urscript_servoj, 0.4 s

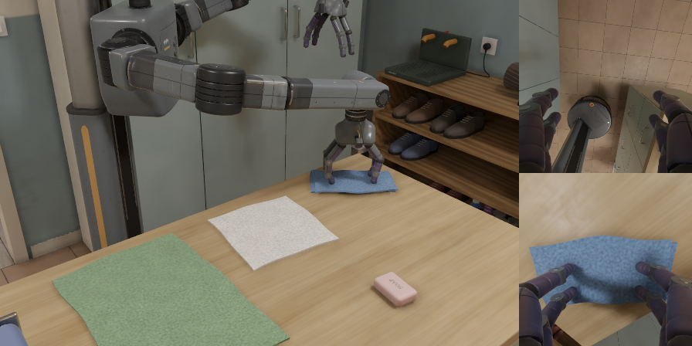R joints 92 37 -103 74 -85 79 29, 682 -139 25, 0 0 -100, -99 -15 0, 100, tips 22 -60 175, 22 59 176, -22 60 176, -22 -60 176. L joints 105 70 -89 88 -85 106 -22, 586 392 258, 0 0 -100, 76 -65 0, 151, tips 22 88 176, 22 -88 176, -22 -88 176, -22 88 176. Torso joints 604. Camera 627 -1550 759, -13 88 -46, 99 15 -1
servoj([1.6031, 0.6417, -1.7929, 1.2989, -1.4909, 1.3795, 0.5007]) # right
rq_move(87) # right
set_thumb([0.022, -0.060, 0.175]) # right
set_index([0.022, 0.059, 0.176]) # right
set_middle([-0.022, 0.060, 0.176]) # right
set_ring([-0.022, -0.060, 0.176]) # right
servoj([1.8408, 1.2301, -1.5496, 1.5388, -1.4835, 1.8501, -0.3797]) # left
rq_move(0) # left
set_thumb([0.022, 0.088, 0.176]) # left
set_index([0.022, -0.088, 0.176]) # left
set_middle([-0.022, -0.088, 0.176]) # left
set_ring([-0.022, 0.088, 0.176]) # left
set_torso([0.604])

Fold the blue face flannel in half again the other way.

servoj([1.6020, 0.6461, -1.7953, 1.3354, -1.4943, 1.3798, 0.8357]) # right
rq_move(85) # right
set_thumb([0.022, -0.059, 0.176]) # right
set_index([0.022, 0.060, 0.176]) # right
servoj([1.8408, 1.2288, -1.5497, 1.5369, -1.4835, 1.8503, -0.3802]) # left
